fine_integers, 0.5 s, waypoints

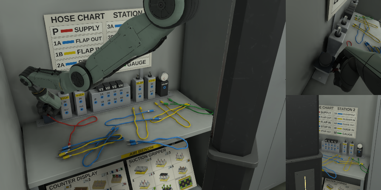R 741 -216 68, 44 5 -90, -67 -64 -37, 0, tips 7 45 126, 25 65 131, 8 54 76, -13 51 67. Base. Camera -58 642 733, 28 -84 -46, -95 -32 0
74146,-21640,6825,-25907,11841,-5697,0,728,4463,12630,2486,6533,13072,818,5432,7553,-1338,5122,6718,0,0,0

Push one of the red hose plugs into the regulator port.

74153,-21595,6776,-25899,11847,-5676,838,1734,3613,12740,2371,7629,12950,817,5213,8450,-1336,4804,7514,-11,0,8
